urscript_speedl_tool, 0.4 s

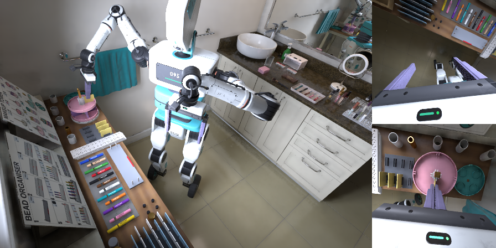R -524 823 1061, -17 98 -12, -59 0 81, 2. L 53 607 589, 0 100 0, -92 0 39, 128. Base. Camera 961, 7 68 73, 99 -10 0

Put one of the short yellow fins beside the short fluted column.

speedl(in_tool([0.000, 0.000, 0.000, 0.00, 0.00, 0.00]), a=5) # right
rq_move(210) # right
speedl(in_tool([0.000, 0.000, 0.000, 0.00, 0.00, 0.00]), a=5) # left
rq_move(0) # left
set_base([0.000, 0.000, 0.000])
